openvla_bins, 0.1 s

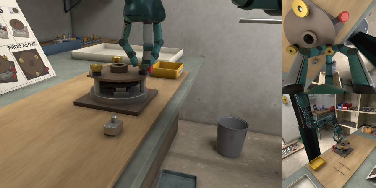R 5 -80 572, -2 94 34, 94 13 -31, 22, tips 0 -19 153, 17 10 152, -17 10 152. Base. Camera 237, 2 -94 -34

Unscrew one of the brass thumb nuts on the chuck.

128 128 128 128 124 127 13 128 128 128 128 128 128 128 128 128 128 128 128
